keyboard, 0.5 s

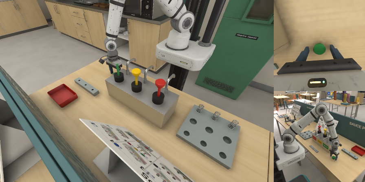R -164 533 727, 0 100 0, -78 0 63, 72. Base. Camera 556, -1 70 72, 100 2 0

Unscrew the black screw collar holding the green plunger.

> d1 r75 s1
